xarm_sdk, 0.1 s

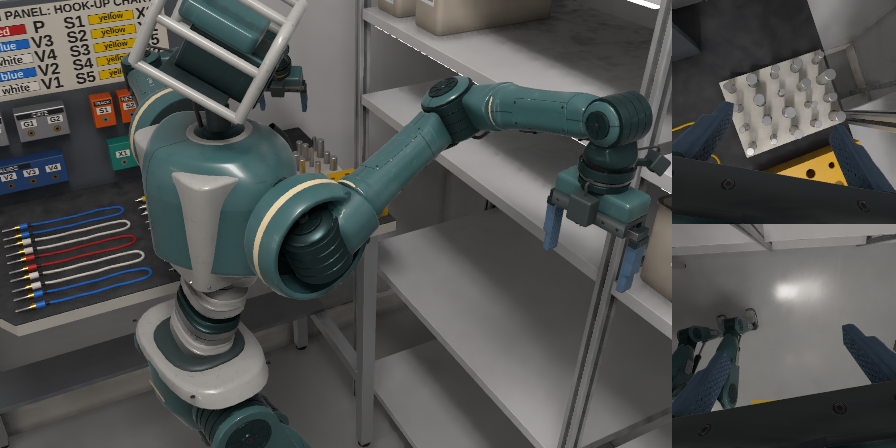R 317 -490 365, 0 0 -100, 0 -100 0, 110. L 468 523 207, 28 31 -91, 75 -67 0, 96. Base. Camera -423 -935 936, 49 68 -54, 81 -59 -1
right.set_servo_cartesian([317.2, -490.1, 365.5, 180.0, 0.0, 0.0])
right.set_gripper_position(850)
left.set_servo_cartesian([467.7, 523.0, 206.8, 180.0, -24.7, 48.3])
left.set_gripper_position(740)
base.move(0.0, 0.0, 0.0)

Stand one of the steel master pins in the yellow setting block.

right.set_servo_cartesian([317.2, -489.9, 365.2, 180.0, 0.0, 0.0])
left.set_servo_cartesian([475.5, 504.3, 170.8, 180.0, -24.7, 45.3])
left.set_gripper_position(431)
base.move(0.0, -0.1, 0.0)
